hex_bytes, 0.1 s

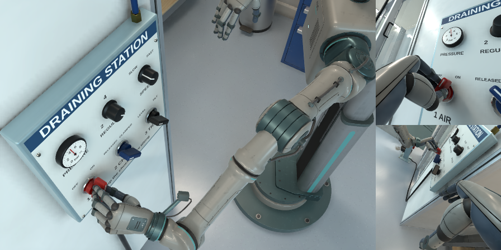R 139 651 744, 0 100 0, -80 0 -60, 93, tips 15 -10 122, 21 103 119, 4 105 123, -13 105 119, -28 101 98. L -199 764 322, -74 15 66, 52 74 42, 8, tips 19 -36 120, 19 -61 122, 5 -56 123, -12 -54 117, -28 -53 107. Camera 864, 0 84 55, 100 0 0

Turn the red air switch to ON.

8008008008008008000008008008008008008008008008008008008008008008007FC8097FF8017D68C0FFF7ED803807800800800800800800800800800800800800
